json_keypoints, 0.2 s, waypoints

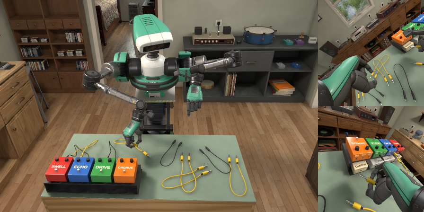R 557 -71 93, 18 17 -97, 67 -74 0, 2, tips 17 33 107, 19 57 108, 7 43 68, -10 40 60, -21 40 54. L 483 211 263, 8 -9 -99, -99 9 -9, 13, tips 15 -27 124, 15 -67 125, 7 -43 74, -10 -40 66, -21 -39 60. Base. Camera 1598 130 992, -85 -5 -53, -5 100 -3
{"right": {"points": [535.3, -91.1, 208.9, 550.2, -62.8, 92.7, 564.8, -78.9, 92.7], "thumb": [17.4, 33.3, 106.6], "index": [19.4, 56.6, 108.2], "middle": [6.6, 43.3, 68.1], "ring": [-9.5, 40.4, 59.9], "little": [-20.5, 39.9, 54.2]}, "left": {"points": [474.0, 221.4, 381.7, 467.2, 212.2, 261.2, 499.5, 209.3, 264.0], "thumb": [15.3, -27.4, 124.0], "index": [15.5, -67.0, 125.2], "middle": [6.7, -43.0, 73.7], "ring": [-9.7, -39.8, 66.2], "little": [-21.1, -38.7, 59.8]}, "base": [0.0, 0.0, 0.000]}

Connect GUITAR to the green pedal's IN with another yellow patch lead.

{"right": {"points": [524.9, -104.2, 264.1, 548.6, -60.1, 154.5, 564.0, -73.1, 154.5], "thumb": [18.0, 39.1, 103.6], "index": [20.0, 47.9, 103.8], "middle": [6.6, 43.3, 65.5], "ring": [-9.5, 41.4, 57.2], "little": [-20.5, 39.8, 52.5]}, "left": {"points": [473.7, 220.6, 381.7, 467.0, 211.6, 261.2, 499.2, 208.7, 264.0], "thumb": [15.2, -27.5, 124.0], "index": [15.4, -67.1, 125.4], "middle": [6.6, -43.3, 73.5], "ring": [-9.8, -39.8, 66.1], "little": [-20.8, -38.6, 59.9]}}
